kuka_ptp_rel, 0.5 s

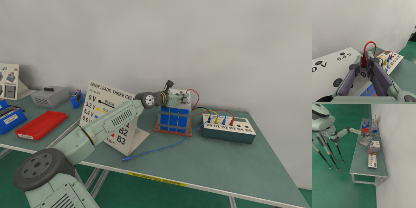R joints -80 92 83 102 62 23 25, 867 119 235, 82 -51 -24, -53 -85 0, 12. Torso joints 617. Base. Head 21 32. Camera 240 32 569, 79 31 -52, 36 -93 0

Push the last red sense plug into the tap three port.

PTP_REL {A1 0.05, A2 -0.32, A3 -0.01, A4 -0.05, A5 0.03, A6 -0.08, A7 0.26}
GRIP(25.9)
